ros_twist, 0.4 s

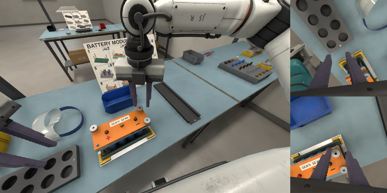R 386 -78 145, 0 0 -100, -34 -94 0, 36. L 293 213 138, -4 -20 -98, 98 -22 0, 37. Base. Camera 148 -23 426, 67 -20 -71, -28 -96 0

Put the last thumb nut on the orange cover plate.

right_twist: {linear: {x: -0.001, y: 0.012, z: -0.012}, angular: {x: 0.00, y: 0.02, z: 0.21}}
right_gripper: {position: 0.037}
left_twist: {linear: {x: -0.073, y: 0.231, z: -0.028}, angular: {x: 0.14, y: -0.05, z: -0.01}}
left_gripper: {position: 0.042}
cmd_vel: {linear: {x: 0.000, y: 0.000}, angular: {z: 0.000}}
